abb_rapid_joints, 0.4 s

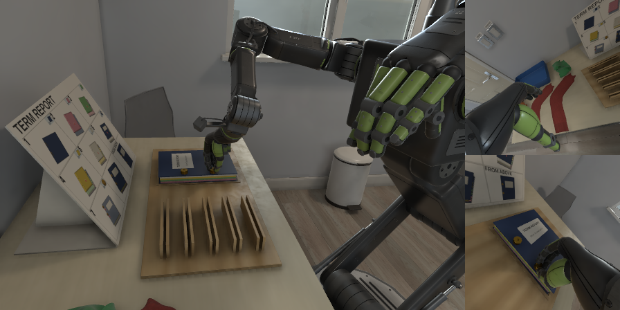R joints 102 25 -123 98 -98 95 -23, 470 -203 48, 1 0 -100, 9 -100 0, 1, tips 13 41 122, 25 59 125, 5 55 123, -11 43 55, -22 42 51. L joints 88 59 -42 112 77 -108 42, 441 299 342, 0 0 -100, -100 0 0, 96, tips 15 12 123, 21 -106 124, 4 -106 125, -13 -107 122, -28 -104 102. Torso joints 330. Base. Camera 760 540 466, -38 -82 -43, -92 39 6
T_ROB_R: MoveAbsJ [102.2,24.6,-122.6,98.4,-98.0,95.1,-23.4], vmax, fine, tool0;
T_ROB_R: g_MoveTo 1.4;
T_ROB_R: Set_thumb [13.3,40.5,122.1];
T_ROB_R: Set_index [24.5,59.3,125.1];
T_ROB_R: Set_middle [5.4,54.6,122.7];
T_ROB_R: Set_ring [-10.6,43.1,55.5];
T_ROB_R: Set_little [-22.1,41.6,51.2];
T_ROB_L: MoveAbsJ [87.7,59.4,-42.3,111.9,76.5,-108.2,42.2], vmax, fine, tool0;
T_ROB_L: g_MoveTo 96.0;
T_ROB_L: Set_thumb [15.0,12.0,123.1];
T_ROB_L: Set_index [21.1,-105.6,124.2];
T_ROB_L: Set_middle [4.0,-106.2,125.3];
T_ROB_L: Set_ring [-12.6,-106.9,121.5];
T_ROB_L: Set_little [-28.2,-104.4,102.2];
Set_torso [330.3];
Set_base [0.0,0.0,0.0];

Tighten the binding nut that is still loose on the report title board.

T_ROB_R: MoveAbsJ [101.0,24.1,-122.3,95.6,-96.3,95.8,-21.3], vmax, fine, tool0;
T_ROB_R: g_MoveTo 0.0;
T_ROB_R: Set_thumb [17.1,54.1,117.1];
T_ROB_R: Set_index [22.3,50.3,121.4];
T_ROB_R: Set_middle [5.6,51.2,121.2];
T_ROB_R: Set_ring [-10.7,43.2,55.3];
T_ROB_R: Set_little [-21.3,40.7,52.0];
T_ROB_L: MoveAbsJ [87.8,59.2,-42.4,111.7,76.3,-108.2,42.2], vmax, fine, tool0;
